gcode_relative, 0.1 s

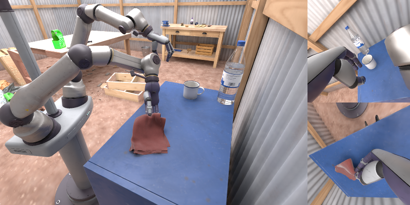R 574 -145 73, 17 -97 -17, -3 17 -98, 0, tips 18 50 134, 23 63 139, 5 59 137, -14 74 134. L 608 180 204, 17 -2 -98, -98 11 -17, 31, tips 17 -28 137, 25 -75 138, 6 -75 138, -14 -75 134. Camera 658 -655 463, -11 83 -54, 99 12 -2

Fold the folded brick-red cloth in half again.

T1 G91 G1 X-1.4 Y-1.1 Z2.2 A0.4 B0.0 C-0.7 S0.0
T2 G91 G1 X0.0 Y0.0 Z0.0 A0.0 B0.0 C0.0 S32.7
T2 M100 (thumb) -0.1 2.4 0.1
T2 M100 (index) -0.5 -1.8 0.2
T2 M100 (middle) 0.0 -1.8 0.7
T2 M100 (ring) 0.0 -2.5 0.0
